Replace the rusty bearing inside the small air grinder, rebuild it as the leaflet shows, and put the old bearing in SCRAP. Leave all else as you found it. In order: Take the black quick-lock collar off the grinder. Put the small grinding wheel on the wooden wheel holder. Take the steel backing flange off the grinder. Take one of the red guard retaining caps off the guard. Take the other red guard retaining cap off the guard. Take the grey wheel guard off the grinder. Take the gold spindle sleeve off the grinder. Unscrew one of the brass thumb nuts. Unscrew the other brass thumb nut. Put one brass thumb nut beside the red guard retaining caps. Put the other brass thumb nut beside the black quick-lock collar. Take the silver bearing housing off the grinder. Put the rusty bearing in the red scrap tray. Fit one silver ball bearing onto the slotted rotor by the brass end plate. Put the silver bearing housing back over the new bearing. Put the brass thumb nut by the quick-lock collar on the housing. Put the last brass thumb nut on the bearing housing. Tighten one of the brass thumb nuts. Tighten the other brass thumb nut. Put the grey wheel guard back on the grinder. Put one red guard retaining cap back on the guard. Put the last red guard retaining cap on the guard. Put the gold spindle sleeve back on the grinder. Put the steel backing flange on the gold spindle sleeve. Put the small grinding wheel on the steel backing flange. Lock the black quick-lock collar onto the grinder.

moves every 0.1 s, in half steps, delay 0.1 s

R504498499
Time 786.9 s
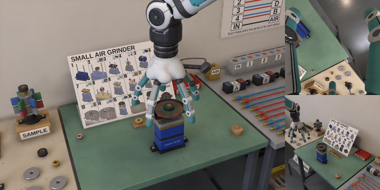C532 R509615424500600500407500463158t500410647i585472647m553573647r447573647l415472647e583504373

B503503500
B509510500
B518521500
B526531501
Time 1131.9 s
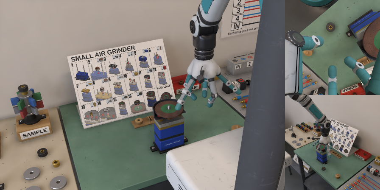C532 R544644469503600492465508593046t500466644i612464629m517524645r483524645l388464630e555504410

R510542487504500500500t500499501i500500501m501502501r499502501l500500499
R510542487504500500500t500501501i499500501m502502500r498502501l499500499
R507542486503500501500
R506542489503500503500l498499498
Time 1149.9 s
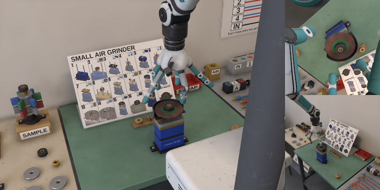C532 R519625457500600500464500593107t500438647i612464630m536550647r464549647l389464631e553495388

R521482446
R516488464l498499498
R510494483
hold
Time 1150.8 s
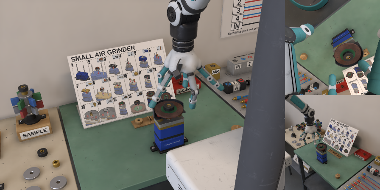C532 R522623449500600500465500594110t500437647i612464630m537551647r463550647l389464631e557493380

R502502499
R502502499
Rl500500499
hold
hold
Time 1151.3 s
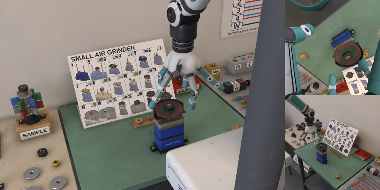C532 R522623449500600500465500594110t500437647i612464630m537551647r463550647l388464630e557493381

hold
Rl500500501
hold
Rl500500501
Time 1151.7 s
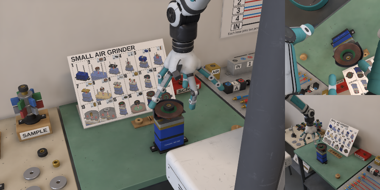C532 R522623449500600500465500593110t500437647i612464630m537551647r463550647l387463629e557493381

hold
hold
Rl499500499
hold
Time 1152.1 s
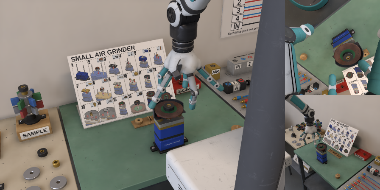C532 R522623449500600500465500593110t500437647i612464630m537551647r463550647l388464630e557493381

hold
hold
Rl498499498
hold
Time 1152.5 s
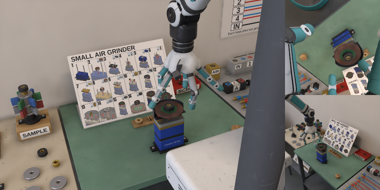C532 R522623449500600500465500594110t500437647i612464630m537551647r463550647l388464631e557493381

done
